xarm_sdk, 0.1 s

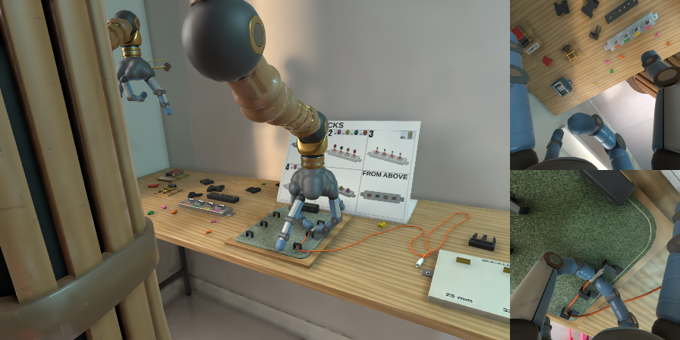R 459 -271 14, 0 0 -100, -39 -92 0, 11, tips 0 -15 162, 146 0 157, 0 16 163, -146 0 157. L 578 341 344, 0 0 -100, 0 -100 0, 195, tips 0 110 179, 144 0 159, 0 -110 179, 26 0 114. Base. Camera -325 -431 419, 89 36 -27, 36 -93 -8
right.set_servo_cartesian([459.4, -271.2, 14.4, -180.0, 0.3, -22.7])
right.set_gripper_position(49)
right.move_thumb(0.0, -15.2, 162.2)
right.move_index(146.1, -0.3, 157.3)
right.move_middle(0.0, 15.6, 162.6)
right.move_ring(-145.8, -0.2, 157.4)
left.set_servo_cartesian([577.6, 341.1, 343.7, 179.9, 0.1, 0.0])
left.set_gripper_position(850)
left.move_thumb(0.0, 110.0, 178.8)
left.move_index(144.4, 0.0, 159.1)
left.move_middle(0.0, -109.9, 178.8)
left.move_ring(26.0, 0.0, 113.9)
base.move(0.0, 0.0, 0.0)

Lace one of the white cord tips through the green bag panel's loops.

right.set_servo_cartesian([455.4, -270.2, 14.8, -180.0, 0.3, -22.7])
right.move_thumb(0.0, -15.3, 162.3)
right.move_index(145.4, -0.3, 157.1)
right.move_middle(0.0, 15.8, 162.6)
right.move_ring(-145.9, -0.2, 157.3)
left.set_servo_cartesian([577.7, 341.0, 343.7, 179.9, 0.1, 0.0])
left.move_thumb(0.0, 109.8, 178.8)
left.move_index(146.4, 0.0, 157.6)
left.move_ring(26.1, 0.0, 113.6)
base.move(0.0, 0.1, 0.0)
